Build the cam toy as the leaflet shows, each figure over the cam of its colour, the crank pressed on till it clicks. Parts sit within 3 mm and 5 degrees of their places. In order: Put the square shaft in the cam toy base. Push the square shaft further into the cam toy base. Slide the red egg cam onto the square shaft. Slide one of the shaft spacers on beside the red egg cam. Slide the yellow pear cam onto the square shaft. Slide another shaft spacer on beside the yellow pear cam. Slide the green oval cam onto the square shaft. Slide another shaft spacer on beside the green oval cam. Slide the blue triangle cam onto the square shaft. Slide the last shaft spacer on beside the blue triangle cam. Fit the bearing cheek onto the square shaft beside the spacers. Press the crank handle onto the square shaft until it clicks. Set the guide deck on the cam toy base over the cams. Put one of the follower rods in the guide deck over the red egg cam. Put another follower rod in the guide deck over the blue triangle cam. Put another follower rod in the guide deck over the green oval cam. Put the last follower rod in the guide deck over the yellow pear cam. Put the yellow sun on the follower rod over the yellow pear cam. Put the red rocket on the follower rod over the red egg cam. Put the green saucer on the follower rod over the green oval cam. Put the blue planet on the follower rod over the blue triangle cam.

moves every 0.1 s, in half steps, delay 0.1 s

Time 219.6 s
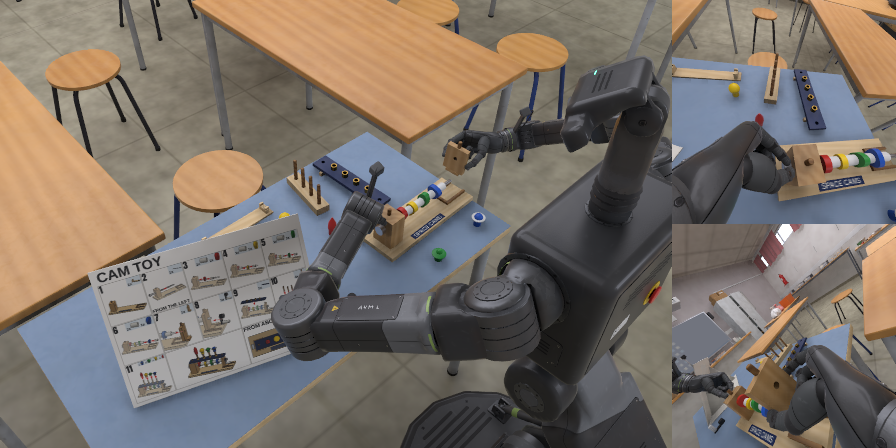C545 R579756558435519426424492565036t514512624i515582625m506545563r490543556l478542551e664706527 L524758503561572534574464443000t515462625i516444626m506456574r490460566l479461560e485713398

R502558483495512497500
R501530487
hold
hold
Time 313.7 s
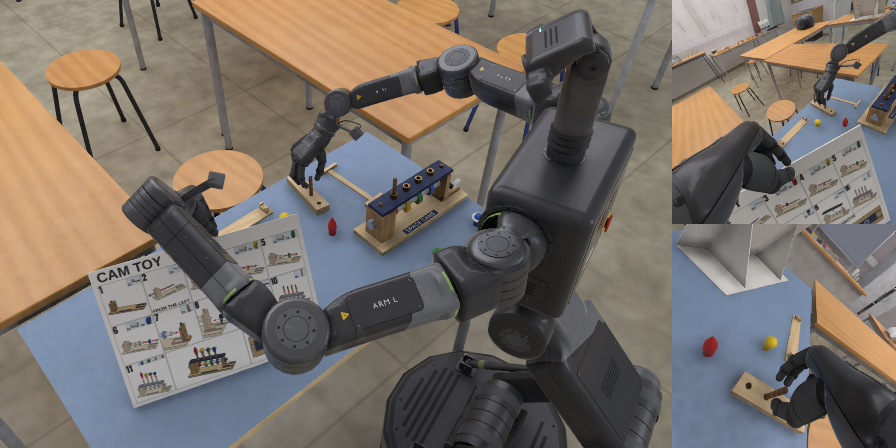C545 R481765551500600500418500443024t515527624i524566625m506566625r490540566l478540560e572690560 L439707448532594511530501405000t515462625i516445626m506457574r490460566l479461559e484683372

Ri498494500m498494501
Ri499494500m499494500
Ri499495500m500495499
Ri500497500
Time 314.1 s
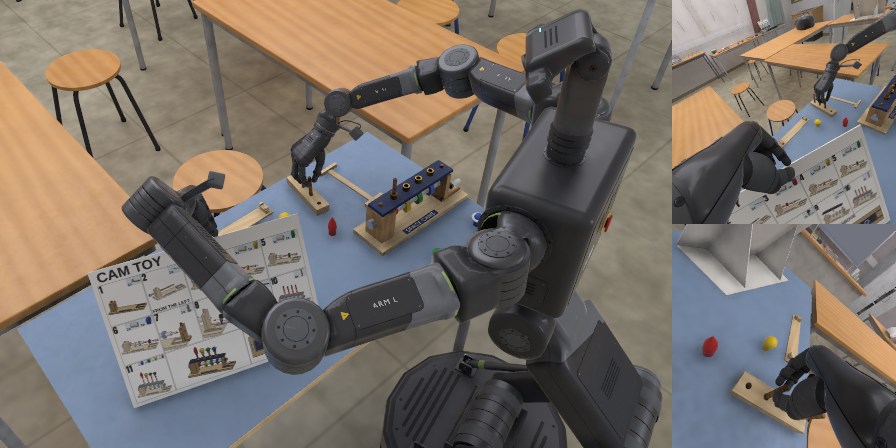C545 R481765551500600500418500443006t516537624i521559626m504559626r490540566l478540560e572690560 L439707448532594511530501405000t515462625i516445626m506457574r490460566l479461559e484683372

hold
Rt499501500m500498499
Rt498501501i500499500
Rt498502501m500497499
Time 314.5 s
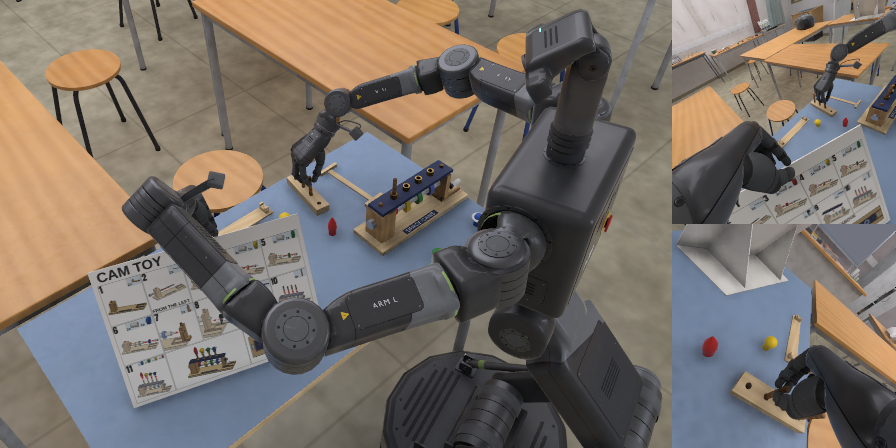C545 R481765551500600500418500443004t516537624i521556626m504556625r490540566l478540560e572690560 L439707448532594511530501405000t515462625i516445626m506457574r490460566l479461559e484683372

Rt498503500
Rt499504499
Rt499504497m501498499
R504490501t498501498
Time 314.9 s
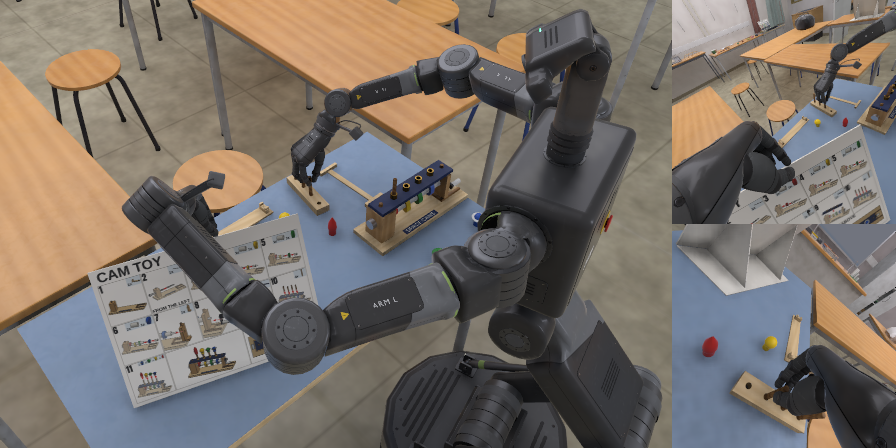C545 R481765551500600500418500443003t515538625i521556626m504555625r490540566l478540560e572690560 L439707448532594511530501405000t515462625i516445626m506457574r490460566l479461559e484683372

R504474499
R502462500
R502458500
R502468501
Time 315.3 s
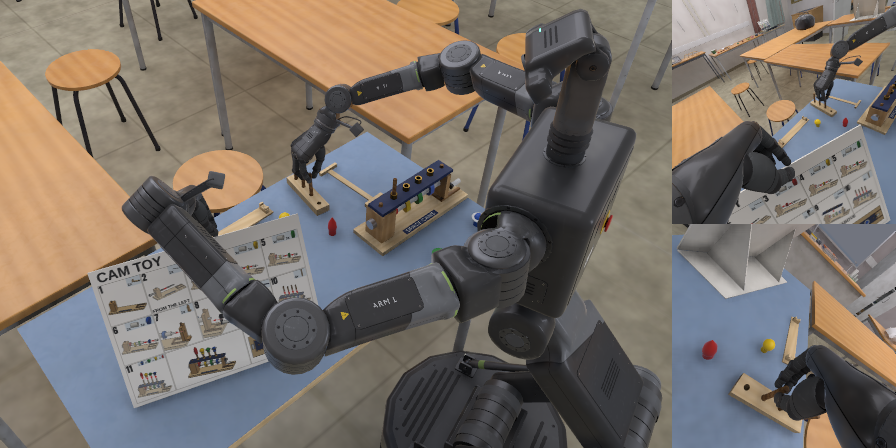C545 R481761550500600500418500443004t513537624i521556626m505555625r490540566l478540560e572687561 L439707448532594511530501405000t515462625i516445626m506457574r490460566l479461559e484683372

R502482501
hold
hold
hold
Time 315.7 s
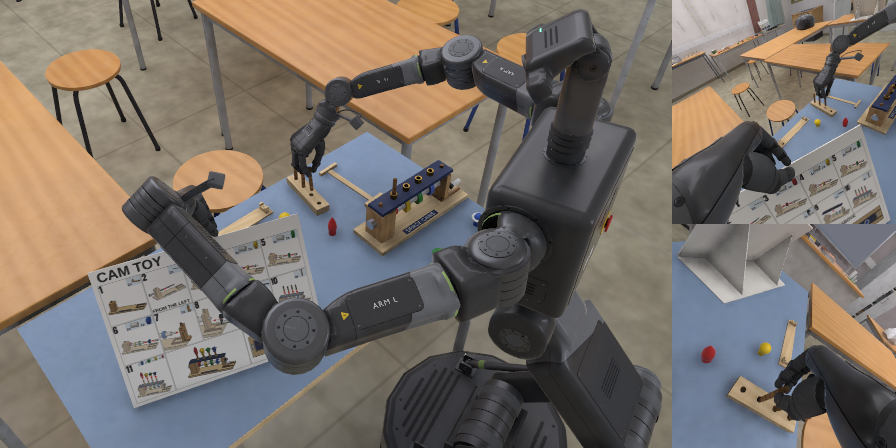C545 R481757551500600500418500443004t513537624i521556626m505555625r490540566l478540560e573685561 L439707448532594511530501405000t515462625i516445626m506457574r490460566l479461559e484683372

R543480498500494500500
R583462494500488502500
R608450494499486502500
R612452493498486500500
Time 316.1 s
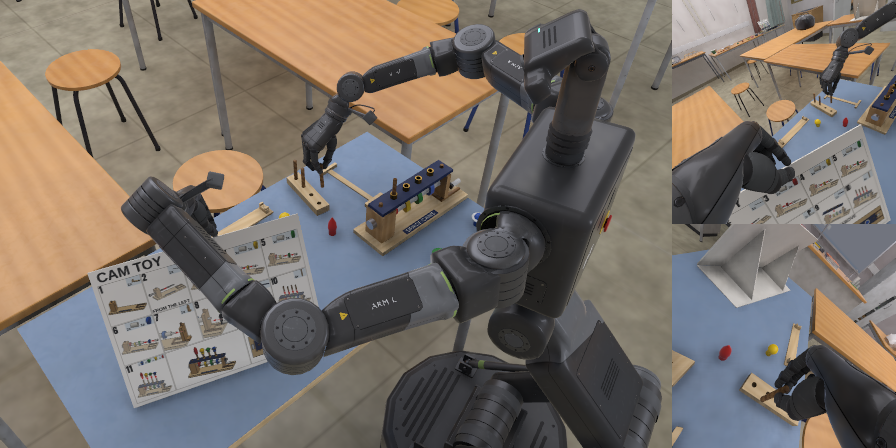C545 R491752550499600501421500439004t513537624i521556626m505555625r490540566l478540560e580681566 L439707448532594511530501405000t515462625i516445626m506457574r490460566l479461559e484683372

R608452494498486500500
R603452493498484500500e591464527
R603452491498484500500e590474521
R603450491498484500500e593482516
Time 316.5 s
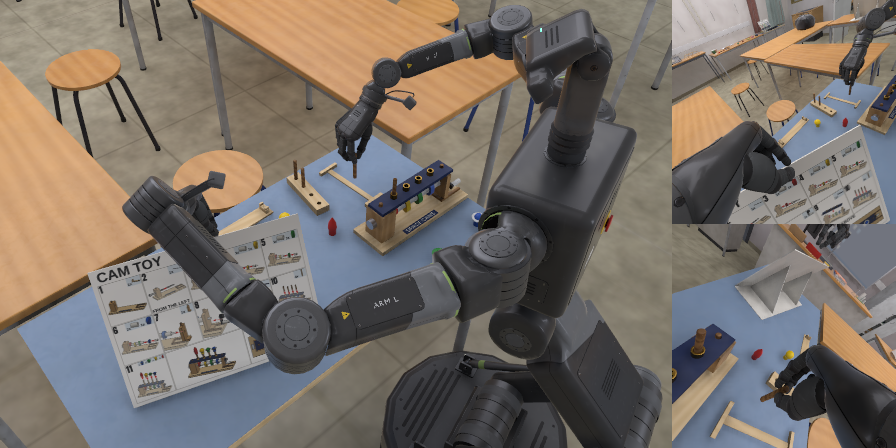C545 R513742548497600500427498431004t513537624i521556626m505555625r490540566l478540560e601673574 L439707448532594511531501405000t515462625i516445626m506457574r490460566l479461559e484684372

R603452493498486500500
R604452495498486500500
R606452494498484500500
R606450494498484499500
